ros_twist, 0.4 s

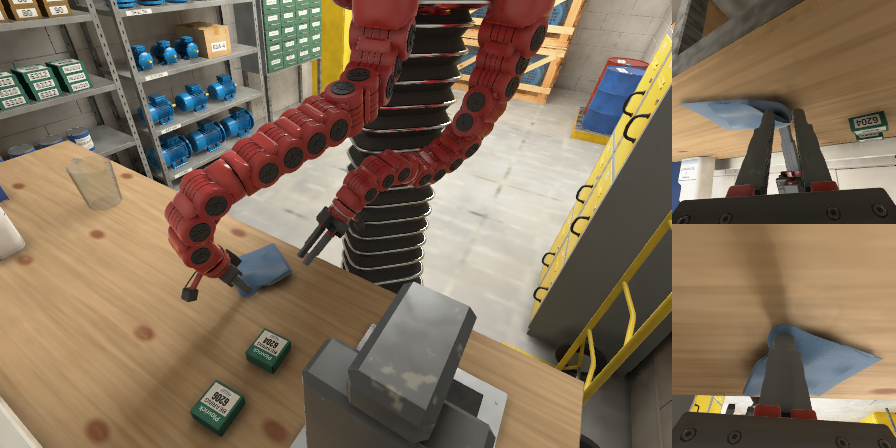R 353 -551 913, -27 33 -91, -78 -63 1, 0. L 303 -393 946, 24 -67 -70, 94 34 0, 21. Camera 976 -476 1583, -77 19 -62, 22 98 2

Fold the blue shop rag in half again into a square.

right_twist: {linear: {x: -0.070, y: 0.009, z: 0.102}, angular: {x: -0.02, y: -0.04, z: -0.07}}
right_gripper: {position: 0.003}
left_twist: {linear: {x: 0.038, y: 0.012, z: 0.004}, angular: {x: 0.02, y: 0.00, z: 0.00}}
left_gripper: {position: 0.006}
